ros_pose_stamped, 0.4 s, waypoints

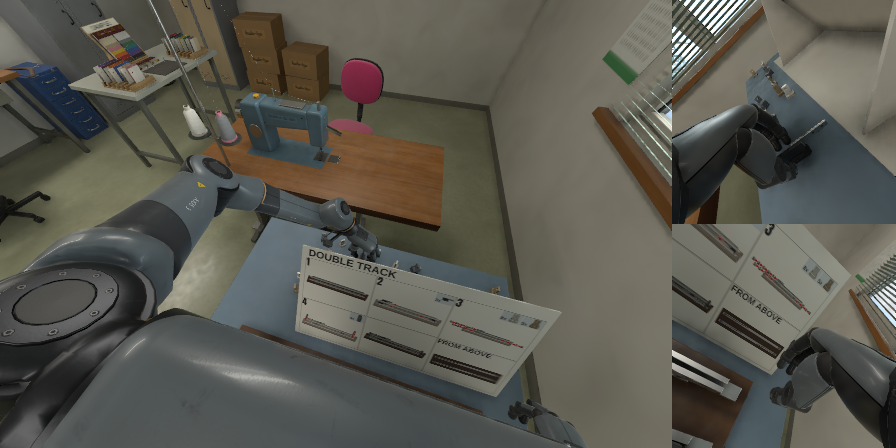R 155 -355 129, 0 0 -100, 100 -9 0, 29, tips 17 24 123, 26 69 125, 6 70 124, -13 40 66. L 499 37 31, 0 0 -100, 2 100 0, 28, tips 17 -24 123, 26 -69 125, 6 -69 124, -13 -40 66. Base. Camera 120 21 738, 56 17 -81, 29 -96 0
right_pose: {position: {x: 0.1548, y: -0.3551, z: 0.1286}, orientation: {x: -0.739, y: -0.674, z: 0.002, w: 0.002}}
right_gripper: {position: 0.0295}
right_thumb: {thumb_x: 0.0168, thumb_y: 0.0236, thumb_z: 0.1234}
right_index: {index_x: 0.0255, index_y: 0.0693, index_z: 0.1249}
right_middle: {middle_x: 0.0056, middle_y: 0.0698, middle_z: 0.1244}
right_ring: {ring_x: -0.0131, ring_y: 0.0404, ring_z: 0.0663}
left_pose: {position: {x: 0.4990, y: 0.0366, z: 0.0308}, orientation: {x: -0.011, y: -1.000, z: 0.000, w: 0.000}}
left_gripper: {position: 0.0285}
left_thumb: {thumb_x: 0.0167, thumb_y: -0.0243, thumb_z: 0.1231}
left_index: {index_x: 0.0256, index_y: -0.0694, index_z: 0.1247}
left_middle: {middle_x: 0.0056, middle_y: -0.0692, middle_z: 0.1243}
left_ring: {ring_x: -0.0131, ring_y: -0.0405, ring_z: 0.0662}
base: {forward: 0.0000, left: 0.0000, turn_left: 0.000}

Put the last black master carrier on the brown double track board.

right_gripper: {position: 0.0296}
right_thumb: {thumb_x: 0.0170, thumb_y: 0.0237, thumb_z: 0.1235}
right_index: {index_x: 0.0252, index_y: 0.0691, index_z: 0.1250}
right_middle: {middle_x: 0.0056, middle_y: 0.0699, middle_z: 0.1243}
right_ring: {ring_x: -0.0133, ring_y: 0.0401, ring_z: 0.0662}
left_pose: {position: {x: 0.4990, y: 0.0366, z: 0.0309}, orientation: {x: -0.011, y: -1.000, z: 0.000, w: 0.001}}
left_gripper: {position: 0.0156}
left_thumb: {thumb_x: 0.0168, thumb_y: -0.0299, thumb_z: 0.1231}
left_index: {index_x: 0.0252, index_y: -0.0604, index_z: 0.1247}
left_middle: {middle_x: 0.0056, middle_y: -0.0620, middle_z: 0.1243}
left_ring: {ring_x: -0.0133, ring_y: -0.0405, ring_z: 0.0663}
